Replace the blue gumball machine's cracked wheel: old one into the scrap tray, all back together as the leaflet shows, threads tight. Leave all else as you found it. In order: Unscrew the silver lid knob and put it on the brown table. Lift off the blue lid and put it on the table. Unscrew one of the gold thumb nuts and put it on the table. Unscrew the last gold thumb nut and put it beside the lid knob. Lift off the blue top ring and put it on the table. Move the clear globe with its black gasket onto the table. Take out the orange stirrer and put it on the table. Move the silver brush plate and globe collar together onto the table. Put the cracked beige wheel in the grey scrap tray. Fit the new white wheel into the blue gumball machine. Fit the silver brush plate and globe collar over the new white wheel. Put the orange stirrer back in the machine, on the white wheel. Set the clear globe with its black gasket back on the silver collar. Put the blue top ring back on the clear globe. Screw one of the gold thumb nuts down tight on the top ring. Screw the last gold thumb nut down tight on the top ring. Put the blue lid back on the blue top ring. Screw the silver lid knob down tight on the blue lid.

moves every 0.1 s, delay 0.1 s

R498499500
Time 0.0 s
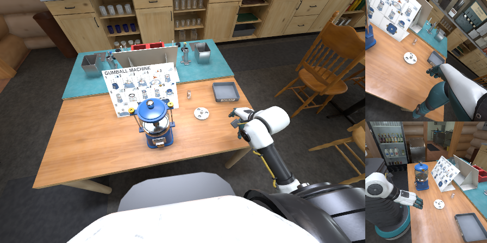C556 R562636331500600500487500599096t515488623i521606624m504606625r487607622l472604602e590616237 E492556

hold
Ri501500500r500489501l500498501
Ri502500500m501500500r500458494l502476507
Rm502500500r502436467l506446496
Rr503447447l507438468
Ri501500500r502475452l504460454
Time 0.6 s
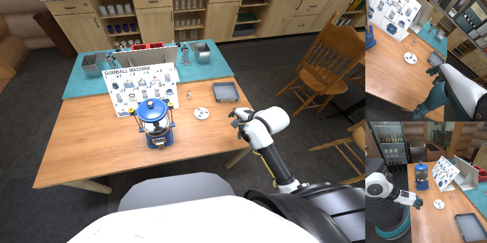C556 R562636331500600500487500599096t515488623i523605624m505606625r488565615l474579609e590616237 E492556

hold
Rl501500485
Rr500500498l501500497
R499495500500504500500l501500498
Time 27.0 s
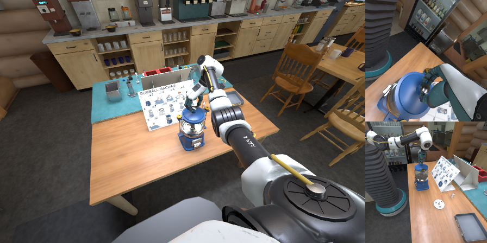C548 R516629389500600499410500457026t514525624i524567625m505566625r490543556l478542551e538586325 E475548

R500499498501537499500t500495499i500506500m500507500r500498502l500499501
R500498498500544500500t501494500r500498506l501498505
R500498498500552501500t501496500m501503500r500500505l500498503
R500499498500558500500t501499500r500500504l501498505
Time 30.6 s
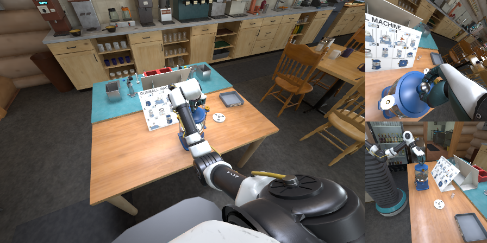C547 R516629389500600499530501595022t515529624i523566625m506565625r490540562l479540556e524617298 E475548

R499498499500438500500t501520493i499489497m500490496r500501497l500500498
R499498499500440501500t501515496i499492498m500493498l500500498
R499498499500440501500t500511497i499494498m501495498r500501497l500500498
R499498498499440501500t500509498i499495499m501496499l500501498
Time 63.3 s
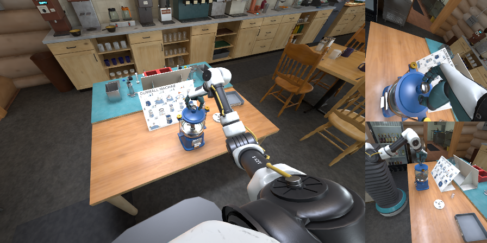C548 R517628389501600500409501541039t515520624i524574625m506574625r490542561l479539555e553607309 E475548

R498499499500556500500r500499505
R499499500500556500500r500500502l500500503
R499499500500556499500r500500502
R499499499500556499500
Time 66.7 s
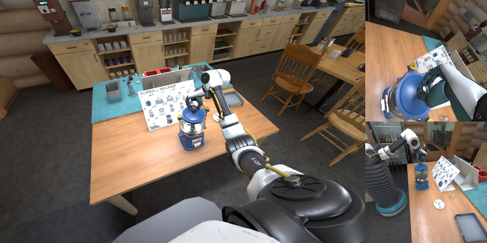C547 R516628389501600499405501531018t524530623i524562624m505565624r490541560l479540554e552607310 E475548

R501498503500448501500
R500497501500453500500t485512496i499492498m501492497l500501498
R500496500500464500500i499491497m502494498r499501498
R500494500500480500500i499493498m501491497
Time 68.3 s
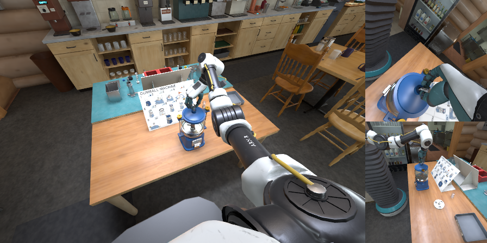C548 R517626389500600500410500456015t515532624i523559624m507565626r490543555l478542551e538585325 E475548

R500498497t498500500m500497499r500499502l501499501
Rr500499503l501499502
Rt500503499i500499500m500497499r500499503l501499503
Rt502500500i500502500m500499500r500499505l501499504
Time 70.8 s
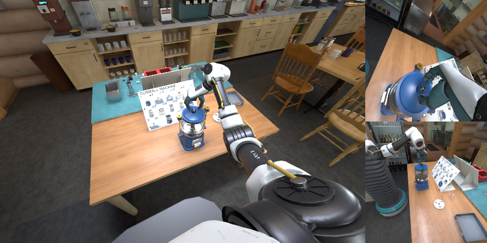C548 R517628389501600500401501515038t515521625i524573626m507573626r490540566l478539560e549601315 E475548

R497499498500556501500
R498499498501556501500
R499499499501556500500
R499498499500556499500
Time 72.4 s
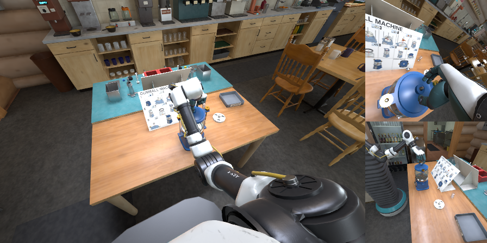C548 R517628389500600500536500593038t515520625i524573626m507574626r490540566l478539560e525617297 E475548

R499498498
Rt500506500i500493500m500494500
R499498498500499500500
Ri500493500m500494500
R500498499500498500500t500505500i500495500m500494500
Rt500504500
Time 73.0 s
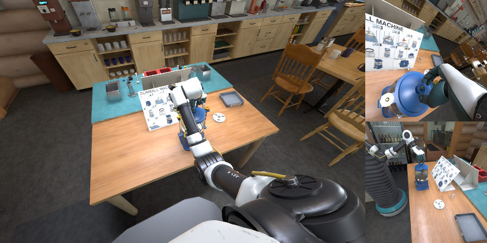C547 R517628389500600499535501594027t515526625i524567626m507568626r490540566l478539560e525617297 E475548

R500498499500498500500t501505499i500496499m500497499l501500499
R499499499500490500500t500502500i500499500m500499500l501500500
R499499499500469500500
R500499499500450500500i500501500
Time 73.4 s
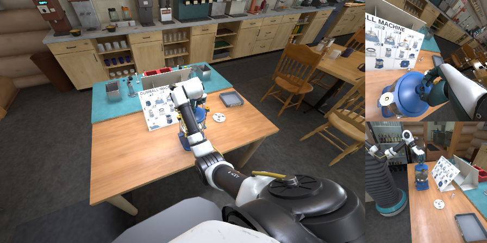C547 R517628389500600499530501595018t515531624i524562625m507564625r490540566l479539559e526617297 E475548

R501497499501441501500
R500497499500440501500
R499497498500439501500
R498497499500438501500
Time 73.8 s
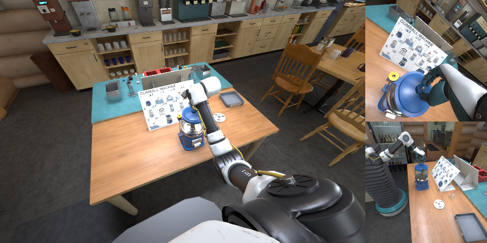C547 R517628389501600499460501592019t515530625i524563625m507564626r490540566l479539560e544617300 E475548

R499497499500437501500
R499497499500438502500
R499497499500441502500
R499497499500444501500
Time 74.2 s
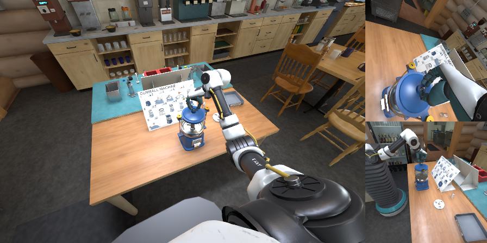C548 R517628389502600499406502533019t515530625i524563625m507564626r490540566l479539560e552606310 E475548

R499497499500450500500
R499496498500457500500
R499495497500472500500
R500494497500487500500
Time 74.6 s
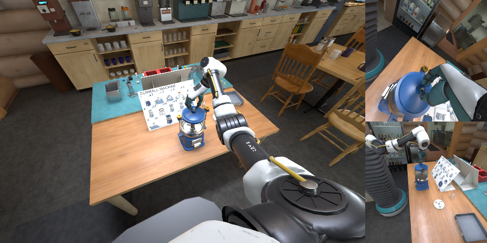C548 R517628389501600500406501467019t515530625i524563625m507564626r490540566l479539560e541590322 E475548

R501494497
R501493497
hold
hold
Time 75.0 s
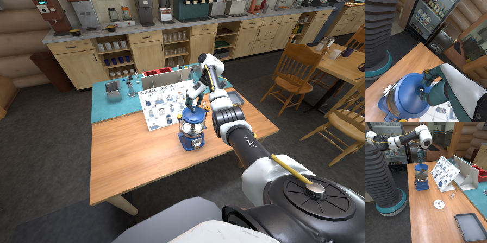C548 R517626389500600500410500456019t515530625i524563625m507564626r490540566l479539560e539587325 E475548

hold
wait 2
R498498499
hold
hold
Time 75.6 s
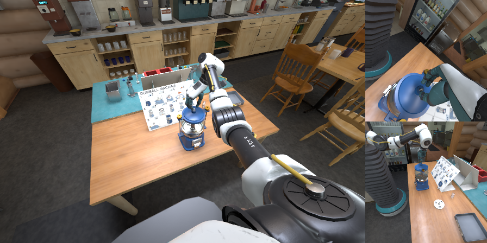C548 R517626389501600500410500456019t515530625i524563625m507564626r490540566l479539560e538586325 E475548

hold
R499501498
R500504498
R500504498
hold
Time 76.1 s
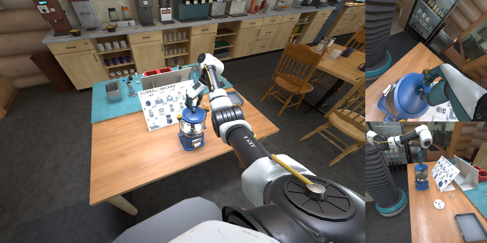C548 R517627389500600500410500456019t515530625i524563625m507564626r490540566l479539560e538586325 E475548

hold
hold
Rt500490500i500510500m500510500
R499499498500504500500
R499499499500517500500
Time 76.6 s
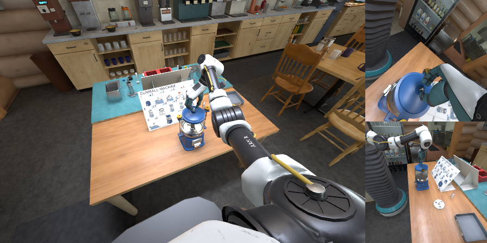C548 R517628389501600500410500456027t515526625i524568625m507568626r490540566l479539560e538586325 E475548

R500499498500531500500
R501498498500541500500
R500498497500548500500
R499498498500553500500
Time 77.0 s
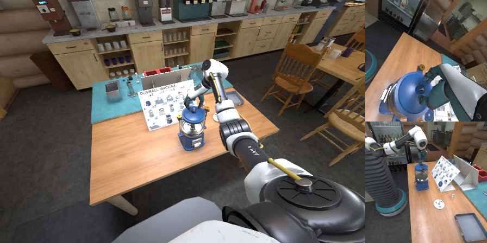C548 R517628389501600500400501497038t515520625i524573625m507574626r490540566l479539560e546597318 E475548

R498499498500555500500
R498498498501555500500
R498498498501555500500
R499498499501556500500
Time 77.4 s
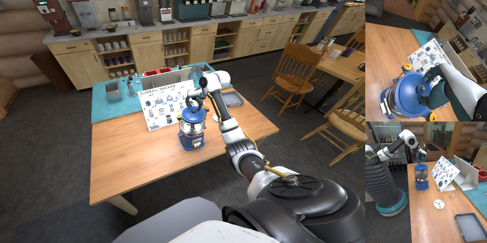C548 R516628389501600499424501565038t515520625i524573625m507574626r490540566l479539560e552610306 E475548

R499499499500556500500
R500499499500556500500
R499499498500556499500
R499499498500551499500
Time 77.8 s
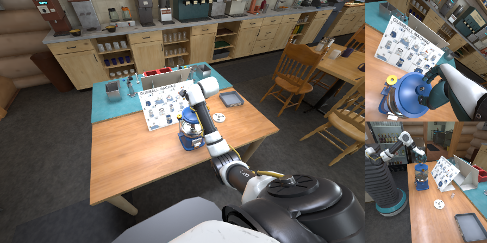C547 R517628389499600500488500599038t515520625i524573625m507574626r490540566l479539560e540618298 E475548

R498499498499539499500
R499499498499524499500
R500498499499511499500
hold
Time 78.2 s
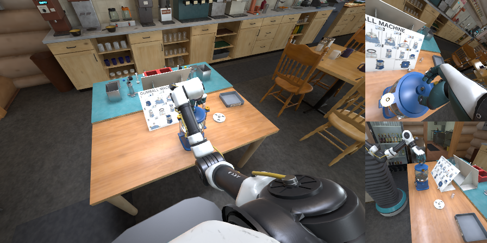C547 R517628389499600500534500594038t515520625i524573625m507574626r490540566l479539560e526617297 E475548

R499498498500501499500
R499499498500500499500
hold
Rt500505500i500496500m500496500
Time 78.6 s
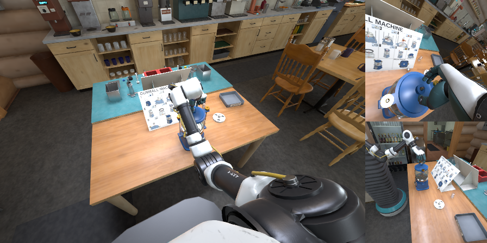C547 R517628389500600500536500593038t515520625i524573625m507574626r490540566l479539560e524617297 E475548

Rt500507500i500495500m500494500
R500498498500499500500i500495500
R499498498500498500500t500505500i500495500m500494500
R499498499500498500500t500504500i500495500m500495500
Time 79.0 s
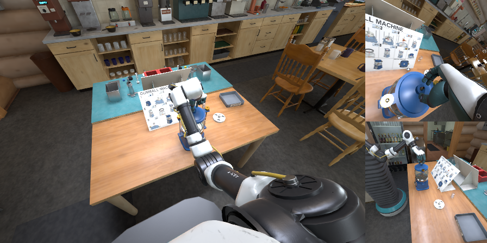C548 R517628389500600500535500594027t515526625i524568625m507568626r490540566l479539560e525617297 E475548

R499498499500498500500t500502499i500499500m500498499
R499498499500497500500t501509498i499496499m500496498r500500499l500500499
R499498499500480500500t500502499i500499499m500498499r500500501l500500499
R500498499500458500500t501508498i500495499m500495499r500500499
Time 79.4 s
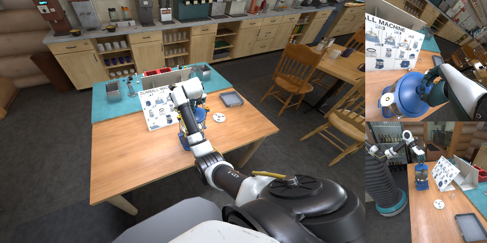C547 R516628389500600499531501595017t515532623i523564625m507564624r490540565l479539559e525617298 E475548

R501498498500444500500t501512496i499493498m499493498r500500497l500500497
R501498498500440501500t501515495i499492498m499492497r500500497l501500497
R499498498500439501500t499493502i500503501m500504501r500500499l501500500
R499497499500438501500t498487504r500500502l500500502
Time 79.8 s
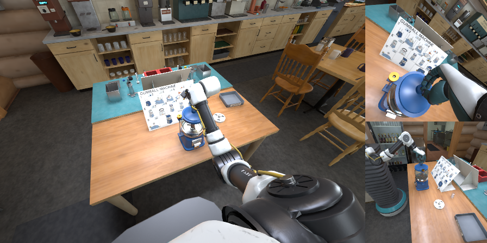C547 R517628389501600499460502592000t517544620i523557623m506556622r490540563l479539556e541617299 E475548

R498498499500438501500t498483505i501506502l500500503
R499497499500437502500t499493502m500502501r500500502
R499497499500440502500t500499501
R500496500500442502500
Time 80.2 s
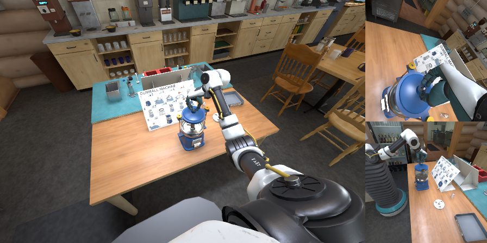C548 R516628389501600499406502533020t514528625i524563625m506563625r490540566l479539559e552608309 E475548

R499497499500447501500t501502499
R499497498500453501500
R499496497500465500500
R499494497500480500500
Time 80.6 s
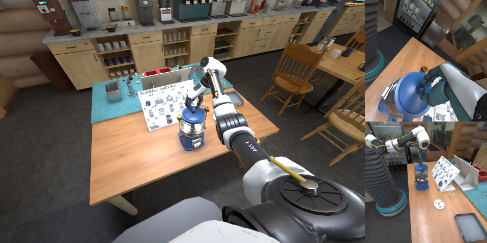C548 R517628389500600500406500466018t515531624i524563625m506563625r490540566l479539559e542592321 E475548

R499493498
R500494498
R500494498
hold
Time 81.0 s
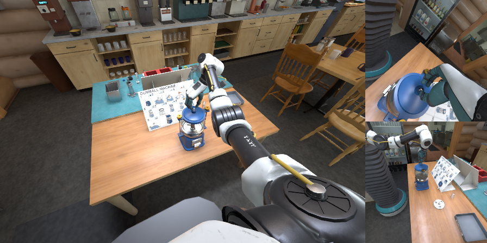C548 R517626389500600500410500456018t515531624i524563625m506563625r490540566l479539559e538586325 E475548

hold
hold
R499501498
R500504498
hold
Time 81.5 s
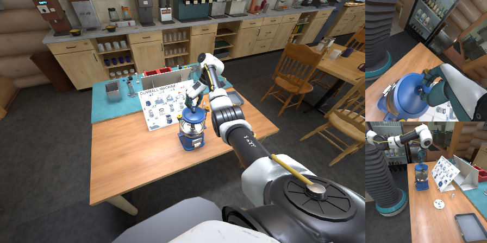C548 R517627389500600500410500456018t515531624i524563625m506563625r490540566l479539559e538586325 E475548

hold
R499498498
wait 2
Rt500489500i500510500m500510500
R500498498500504500500
R500498498500516500500m500509500
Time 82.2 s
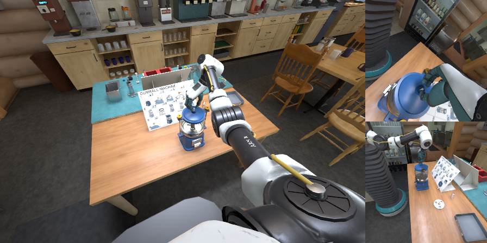C548 R517628389500600500410500456021t515529624i524565625m506565625r490540566l479539559e538586325 E475548

R500498498500530500500
R501499498500539500500
R500498498501546500500
R499498498501552500500
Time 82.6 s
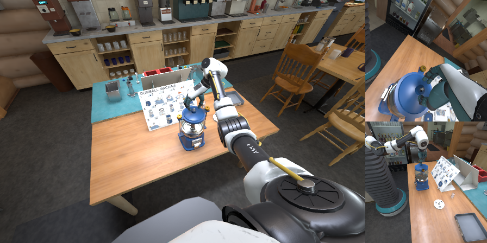C548 R517627389501600499401501488039t515520624i524573625m506574625r490540566l479539559e546596319 E475548

R498498498500556500500
R498499498500556501500
R498499499500555501500
R499499499500556500500
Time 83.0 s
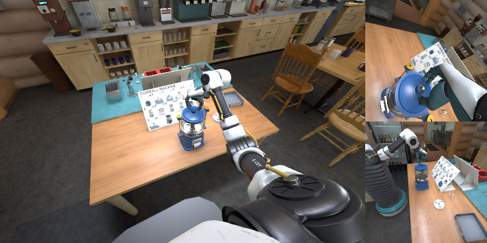C547 R516627389501600499417501556039t515520624i524573625m506574625r490540566l479539559e553610307 E475548

R499498499500556500500
R499499498500556499500
R499499498500556499500
R499499499500552499500
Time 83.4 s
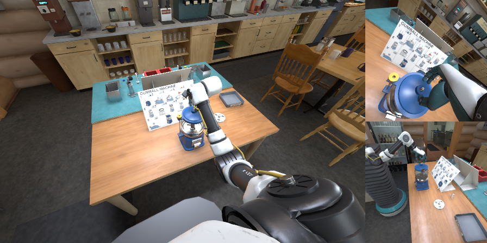C547 R517627389499600500477500597039t515520624i524573625m506574625r490540566l479539559e540618299 E475548

R499498499500540499500
R499499499499526498500
R500499498499512498500
hold
